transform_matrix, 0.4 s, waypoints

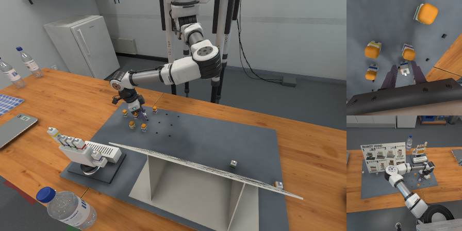R 601 -103 34, -15 19 -97, -80 -60 0, 38. Base. Camera 1057 318 591, -63 -34 -70, -41 91 -8
matrix: 0.580 -0.801 -0.149 0.601 -0.777 -0.599 0.193 -0.103 -0.244 0.003 -0.970 0.034; gripper: 0.038
base: 0.000 0.000 0.000

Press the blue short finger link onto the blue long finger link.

matrix: 0.581 -0.800 -0.149 0.601 -0.777 -0.599 0.193 -0.103 -0.243 0.004 -0.970 0.034; gripper: 0.000
